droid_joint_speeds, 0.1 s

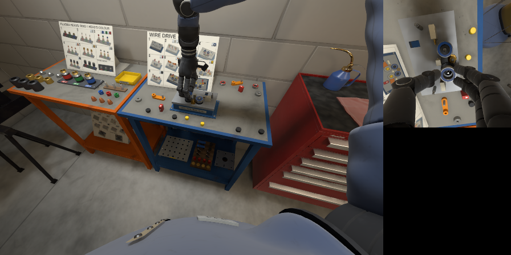R joints 121 23 -116 109 -68 24 25, 709 -36 111, -1 2 -100, -86 52 2, 28, tips 0 -25 176, 15 24 177, -15 25 177. Torso joints 605. Base. Camera 133 -10 535, 63 -4 -77, -7 -100 0

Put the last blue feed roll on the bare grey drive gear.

[-0.02, 0.01, -0.01, 0.01, 0.01, -0.03, 0.00, 0.92, 0.000, 0.000, 0.000, 0.000, 0.000, 0.000, 0.000, 0.000, 0.000, 0.000, 0.000, 0.000, 0.00]
